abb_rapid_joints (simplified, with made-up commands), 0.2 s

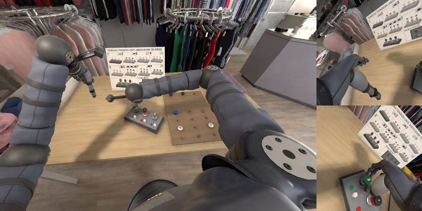R joints 84 35 -94 111 45 -86 93, 548 -115 75, 0 0 -100, 97 -25 0, 28, tips 15 27 124, 24 70 125, 6 69 125, -10 40 65, -21 39 59. L joints 67 6 -38 92 24 -111 41, 609 47 237, 0 0 -100, -100 0 0, 96, tips 15 12 123, 21 -106 124, 4 -106 125, -13 -107 122, -28 -104 102. Torso joints 652. Base. Camera 120 -37 542, 59 -32 -74, -47 -88 0
T_ROB_R: MoveAbsJ [83.6,35.2,-93.6,110.7,45.4,-86.1,93.2], v10, fine, tool0;
T_ROB_R: g_MoveTo 28.0;
T_ROB_R: Set_thumb [15.3,26.5,123.9];
T_ROB_R: Set_index [23.7,70.2,125.0];
T_ROB_R: Set_middle [6.3,68.7,125.0];
T_ROB_R: Set_ring [-10.0,40.1,64.9];
T_ROB_R: Set_little [-21.2,38.9,58.8];
T_ROB_L: MoveAbsJ [67.1,6.5,-37.8,91.7,24.4,-111.3,41.1], v10, fine, tool0;
T_ROB_L: g_MoveTo 96.0;
T_ROB_L: Set_thumb [15.0,12.0,123.1];
T_ROB_L: Set_index [21.1,-105.6,124.2];
T_ROB_L: Set_middle [4.0,-106.2,125.3];
T_ROB_L: Set_ring [-12.6,-106.9,121.5];
T_ROB_L: Set_little [-28.1,-104.4,102.2];
Set_torso [652.2];
Set_base [0.0,0.0,0.0];

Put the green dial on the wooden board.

T_ROB_R: g_MoveTo 25.2;
T_ROB_R: Set_thumb [15.2,27.5,123.9];
T_ROB_R: Set_index [23.6,67.9,125.2];
T_ROB_R: Set_middle [6.3,67.8,125.4];
T_ROB_R: Set_ring [-9.9,40.0,65.9];
T_ROB_R: Set_little [-21.1,38.8,59.6];
